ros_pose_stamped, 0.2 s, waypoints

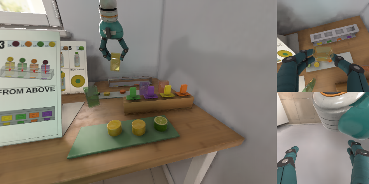R 132 -310 431, 21 -9 -97, 44 90 1, 126, tips 0 -75 146, 12 74 147, -12 74 147. L 364 509 187, 26 44 -86, 74 -66 -11, 40, tips 0 28 145, 12 -29 146, -12 -28 146. Base. Head 52 24. Camera 157 72 213, 57 72 -41, 78 -62 0
right_pose: {position: {x: 0.1317, y: -0.3099, z: 0.4305}, orientation: {x: 0.226, y: 0.968, z: -0.021, w: 0.111}}
right_gripper: {position: 0.1261}
right_thumb: {thumb_x: 0.0000, thumb_y: -0.0749, thumb_z: 0.1456}
right_index: {index_x: 0.0115, index_y: 0.0737, index_z: 0.1467}
right_middle: {middle_x: -0.0115, middle_y: 0.0737, middle_z: 0.1467}
left_pose: {position: {x: 0.3637, y: 0.5094, z: 0.1874}, orientation: {x: -0.887, y: -0.380, z: -0.214, w: 0.154}}
left_gripper: {position: 0.0397}
left_thumb: {thumb_x: 0.0000, thumb_y: 0.0284, thumb_z: 0.1453}
left_index: {index_x: 0.0115, index_y: -0.0287, index_z: 0.1463}
left_middle: {middle_x: -0.0115, middle_y: -0.0282, middle_z: 0.1464}
base: {forward: 0.0000, left: 0.0000, turn_left: 0.000}
head: {pan: 0.900, tilt: 0.419}

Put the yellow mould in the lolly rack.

right_pose: {position: {x: 0.1318, y: -0.3097, z: 0.4305}, orientation: {x: 0.225, y: 0.968, z: -0.022, w: 0.111}}
right_index: {index_x: 0.0115, index_y: 0.0736, index_z: 0.1468}
right_middle: {middle_x: -0.0115, middle_y: 0.0736, middle_z: 0.1468}
left_pose: {position: {x: 0.3939, y: 0.6048, z: 0.1523}, orientation: {x: -0.797, y: -0.474, z: -0.315, w: 0.203}}
left_gripper: {position: 0.0251}
left_thumb: {thumb_x: 0.0000, thumb_y: 0.0052, thumb_z: 0.1379}
left_index: {index_x: 0.0115, index_y: -0.0092, index_z: 0.1406}
left_middle: {middle_x: -0.0115, middle_y: -0.0087, middle_z: 0.1407}
base: {forward: -0.0002, left: 0.0001, turn_left: 0.000}
